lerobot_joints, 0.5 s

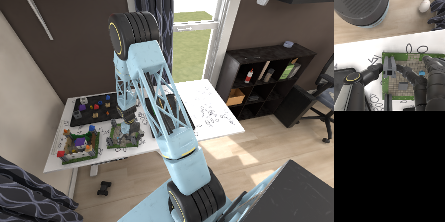R joints 9 41 6 122 -9 19 -50, 595 -26 59, -1 2 -100, 58 82 1, 29, tips 0 -27 176, 30 95 176, 0 25 178, -30 95 176. Torso joints 480. Base. Camera 4 154 922, 55 -43 -72, -62 -79 0
{"j1.pos": 8.9, "j2.pos": 40.6, "j3.pos": 6.4, "j4.pos": 121.8, "j5.pos": -8.7, "j6.pos": 18.7, "j7.pos": -50.4, "grip.pos": 19, "thumb_x.pos": 0.0, "thumb_y.pos": -27.1, "thumb_z.pos": 175.8, "index_x.pos": 30.3, "index_y.pos": 94.7, "index_z.pos": 176.4, "middle_x.pos": 0.0, "middle_y.pos": 24.9, "middle_z.pos": 178.2, "ring_x.pos": -30.3, "ring_y.pos": 95.2, "ring_z.pos": 176.4, "t1.pos": 479.6, "forward.pos": 0.0, "left.pos": 0.0, "turn_left.pos": 0.0}

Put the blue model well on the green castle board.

{"j1.pos": 8.9, "j2.pos": 40.6, "j3.pos": 6.4, "j4.pos": 121.8, "j5.pos": -8.7, "j6.pos": 18.7, "j7.pos": -50.4, "grip.pos": 31, "thumb_x.pos": 0.0, "thumb_y.pos": -36.2, "thumb_z.pos": 175.8, "index_x.pos": 30.3, "index_y.pos": 123.8, "index_z.pos": 158.1, "middle_x.pos": 0.0, "middle_y.pos": 33.9, "middle_z.pos": 178.1, "ring_x.pos": -30.3, "ring_y.pos": 123.1, "ring_z.pos": 157.4, "t1.pos": 479.6, "forward.pos": 0.0, "left.pos": 0.0, "turn_left.pos": 0.0}
